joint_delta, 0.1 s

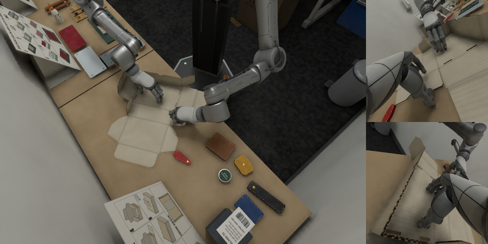R joints 53 44 -71 106 69 -43 -25, 586 -41 817, 18 3 -98, -1 100 3, 90, tips 10 -2 134, 24 105 135, 6 102 135, -11 105 131. L joints 31 34 -25 90 82 -64 -48, 652 154 817, 8 -27 -96, -26 92 -28, 31, tips 14 -17 123, 17 -81 123, 7 -47 80, -11 -43 72. Torso joints 741. Base. Camera 968 371 1654, -34 -22 -91, -44 90 -5

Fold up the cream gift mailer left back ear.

R497491491487485495506496t500504501i500498501m500500500r500500500 L485495535492553510452485t501495499i499500500m500500501r501500500 T499 B500500500
